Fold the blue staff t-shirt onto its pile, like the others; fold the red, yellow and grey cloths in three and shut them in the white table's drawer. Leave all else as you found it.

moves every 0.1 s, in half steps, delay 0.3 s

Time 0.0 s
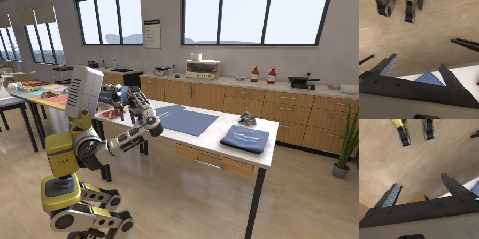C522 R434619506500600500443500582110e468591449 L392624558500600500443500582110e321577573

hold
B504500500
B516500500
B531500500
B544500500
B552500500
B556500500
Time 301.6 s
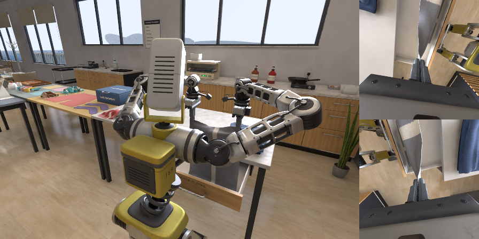C522 R572599452502600503551497586002e599552384 L518599483501600503450503414002e449553504

R517532529 L517532529e509512505
R516530527 L516530527
R513526524 L515526524
R510522519 L510522519
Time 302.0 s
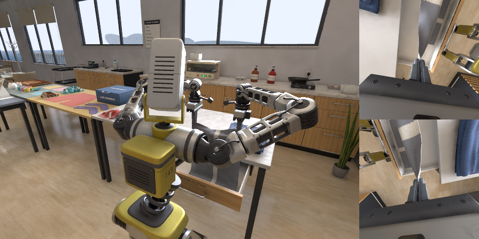C522 R576606458502600503551497586002e600553389 L522606489502600503450503414002e451557506

R508516513 L508516513
R504508506
R501502503
hold
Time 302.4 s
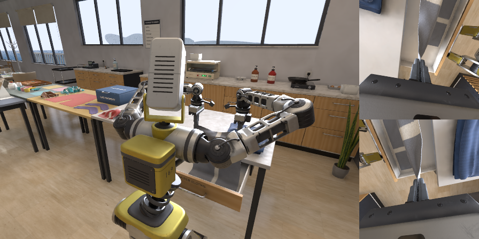C522 R579612463502600503551497586002e600555393 L525612495501600503450503414002e453560507

hold
hold
hold
hold
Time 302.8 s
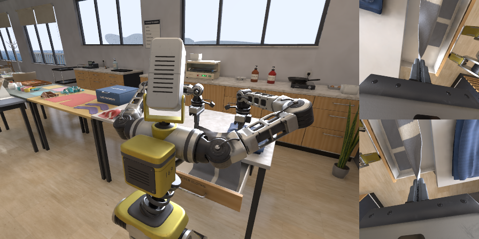C522 R579613464502600503551497586002e600555394 L526613496502600503450504414002e454561507

R499500497
hold
hold
hold
hold
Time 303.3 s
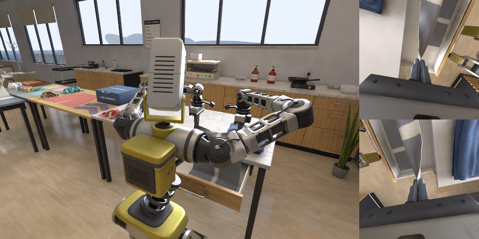C522 R579613464502600503551497586002e600555394 L525613496502600503450504414002e454561507

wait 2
R497506497e498496495 L498506495
R493512489 L493512489
R489516483 L491518484
R488520479497500501500 L488522479497500501500
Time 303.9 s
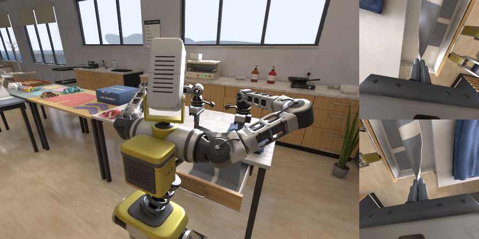C522 R579613464502600503551497586002e600555394 L525613496502600503450504414002e454561507

R488524479 L488524479
R488524479 L488524479497500501500
R488524479499500502500 L486524478
R486524478 L486524478
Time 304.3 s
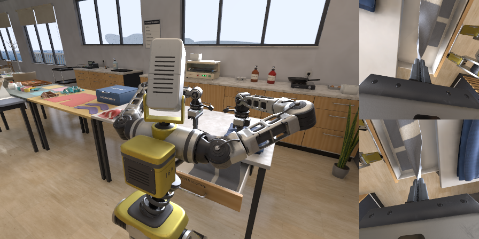C522 R577617460501600502551498586002e601556392 L523617492501600502450503414002e453562508

R486524478497500501500 L488524479497500501500
R488524479 L488522479
R488524479497500501500 L488524479
R489524477 L486524478497500501500
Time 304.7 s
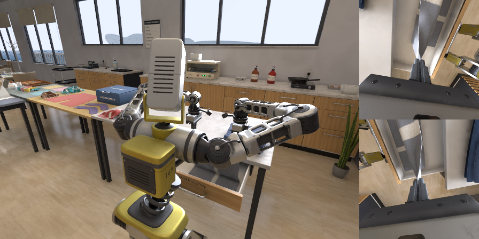C522 R574622455501600502551498586002e602559389 L520623487501600502450502414002e451564509

R488524479e503504491 L486524478
R488524479497500501500e503502492 L488524479
R488524479 L488524479497500501500
R486526478497500501500e508520494 L488524479
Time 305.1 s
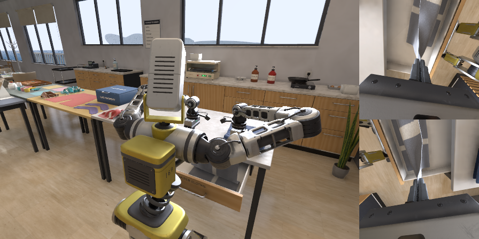C522 R571628450500600500551500586002e603561387 L517628482500600500450500414002e451566509

R488524479e511528493 L488524481
R488524479497500501500 L488524479497500501500
R488524481 L488524479
R488524481497500501500 L488526479497500501500
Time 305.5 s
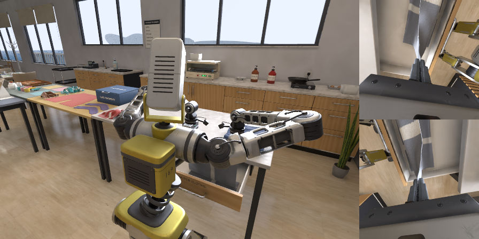C522 R568633446500600499551501586002e604563386 L515633478500600499450499414002e451568510

R488526479 L488526479e504506501
R488526479499500502500 L488524479497500501500e504502499
R488524479499500502500 L488524481
R488524479497500501500e508528494 L488524481497500501500
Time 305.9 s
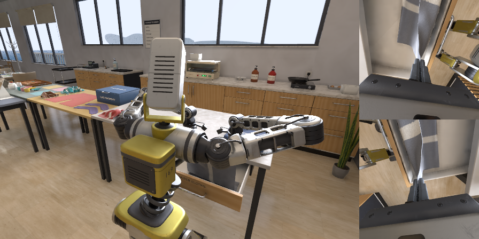C522 R566639441499600497551503586002e605567385 L512639473499600497450497414002e452570511

R490524481497500501500 L490522481
R491520484497500501500 L491520482
R491514488 L492518487497500501500
R494512492 L494512492
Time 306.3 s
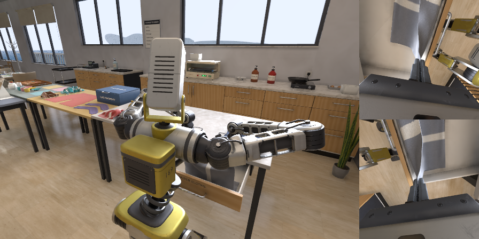C522 R563644437498600496551504586002e607571383 L509644469498600496450496414002e453571511

hold
R501502498
L500500500
hold
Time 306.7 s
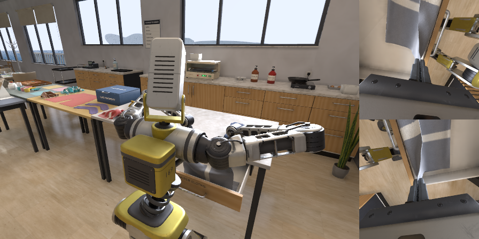C522 R562648434498600496551505586002e607573383 L508648466498600495450495414002e454573511

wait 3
R502504505499500502500 L502506505
R505512510497500501500 L505512510
R508518513 L508518513497500501500
R509522516497500501500 L510522519
R510522519 L512522519497500501500
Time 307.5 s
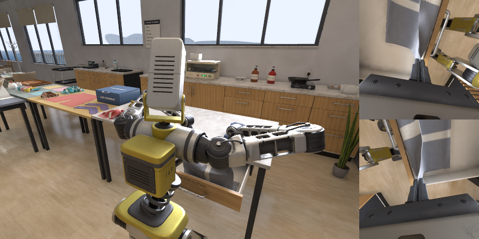C522 R562648435497600496551505586002e607574383 L508648466498600495450495414002e454574511

R512522519497500501500 L510522519497500501500
R510522519 L510522519497500501500
R510524519497500501500e503520516 L510524519497500501500
R510524519497500503500e504522514 L510524519
